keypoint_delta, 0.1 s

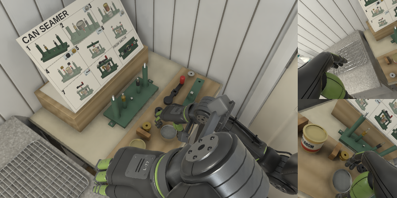R 68 769 433, -1 100 0, -82 -1 57, 67, tips 15 6 125, 23 87 126, 7 88 125, -10 40 66, -22 39 60. L -20 429 137, 0 100 0, 92 0 -39, 96, tips 15 12 123, 21 -106 124, 4 -106 125, -13 -107 122, -28 -104 102. Base. Camera 825, -1 80 60, 100 1 0

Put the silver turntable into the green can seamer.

R501520499503501498495500503t500499499i500500500m500500500r500500499l500500500 L500500500501500500501500500 B500500500
